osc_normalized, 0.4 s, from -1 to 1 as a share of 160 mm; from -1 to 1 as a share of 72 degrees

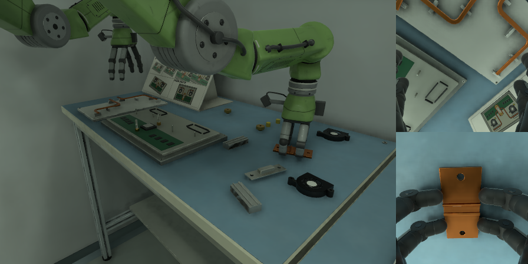R 580 -218 -10, 0 0 -100, 92 40 0, 34, tips 18 -26 130, 18 24 130, -18 24 130, -18 -25 130. L 439 371 131, 0 0 -100, 80 60 0, 126, tips 18 74 147, 18 -74 147, -18 -74 147, -18 74 147. Base. Camera 36 -497 283, 59 70 -39, 76 -65 -1

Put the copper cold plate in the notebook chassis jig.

[0.004, 0.002, 0.077, 0.000, 0.000, 0.000, 0.70, 0.000, 0.029, -0.011, 0.000, -0.041, -0.022, 0.000, -0.040, -0.022, 0.000, 0.049, -0.021, 0.000, 0.000, 0.000, 0.000, 0.000, 0.000, -1.00, 0.000, 0.000, 0.000, 0.000, 0.000, 0.000, 0.000, 0.000, 0.000, 0.000, 0.000, 0.000, 0.000, 0.000, 0.000]
